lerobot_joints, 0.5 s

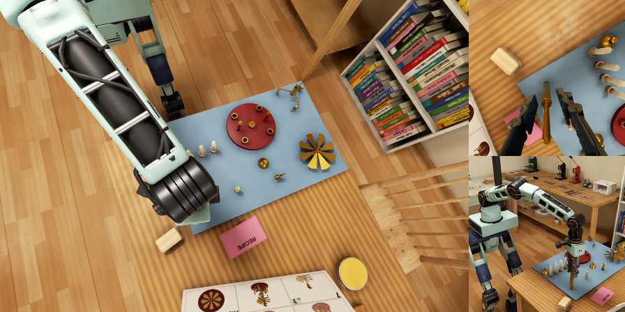R joints 0 63 21 52 -20 69 -58, 688 103 128, -1 0 -100, -97 24 0, 40. Torso joints 346. Base. Camera 737 122 701, -22 19 -96, 36 93 10
{"j1.pos": 0.1, "j2.pos": 62.8, "j3.pos": 21.2, "j4.pos": 51.8, "j5.pos": -20.3, "j6.pos": 68.7, "j7.pos": -58.1, "grip.pos": 29, "t1.pos": 346.3, "forward.pos": 0.0, "left.pos": 0.0, "turn_left.pos": 0.0}

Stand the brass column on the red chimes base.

{"j1.pos": 0.1, "j2.pos": 62.9, "j3.pos": 21.2, "j4.pos": 52.1, "j5.pos": -20.4, "j6.pos": 68.2, "j7.pos": -58.0, "grip.pos": 0, "t1.pos": 346.3, "forward.pos": 0.0, "left.pos": 0.0, "turn_left.pos": 0.0}
